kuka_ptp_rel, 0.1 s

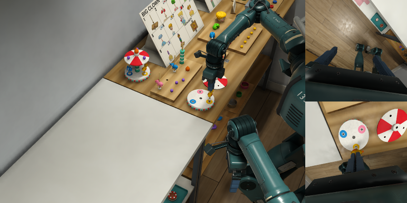R joints 87 72 -94 125 -94 85 82, 359 -289 107, 0 0 -100, -48 -88 0, 4. L joints 94 63 -73 127 -76 105 -114, 340 240 242, 0 0 -100, 0 -100 0, 110. Torso joints 355. Base. Camera 541 959 1261, 4 -71 -71, -100 -5 -1

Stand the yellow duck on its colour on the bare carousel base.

R: PTP_REL {A1 -0.53, A2 -0.09, A3 -0.24, A4 -0.24, A5 -0.54, A6 -0.53, A7 -0.09}
R: GRIP(0.0)
